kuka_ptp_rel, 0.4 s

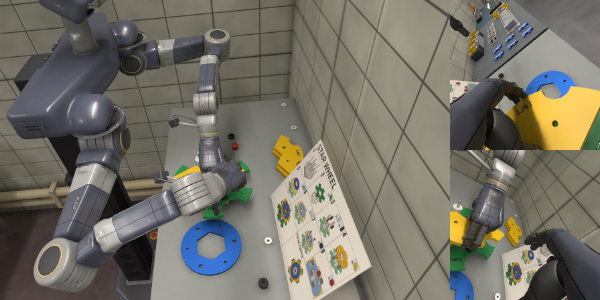R joints 94 76 -69 107 120 -81 -49, 370 -298 315, 10 19 -98, 46 86 21, 96, tips 15 -12 123, 24 106 124, 6 106 126, -10 40 66, -21 39 60. L joints 8 86 -98 103 79 -46 8, 314 -138 190, -1 0 -100, -1 100 0, 77, tips 15 -2 125, 24 -94 126, 6 -94 125, -10 -43 56, -22 -42 51. Torso joints 692. Base. Camera 390 -835 974, -2 72 -69, 100 -5 -7

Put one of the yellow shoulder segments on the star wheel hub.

R: PTP_REL {A1 0.02, A2 -0.03, A3 -0.01, A4 -0.12, A5 0.02, A6 -0.07, A7 -0.12}
L: PTP_REL {A1 -0.12, A2 -0.20, A3 -0.20, A4 -0.09, A5 -0.30, A6 0.20, A7 -0.45}
L: GRIP(62.8)
L: SET_thumb({thumb_x -1.7, thumb_y -0.1, thumb_z 0.1})
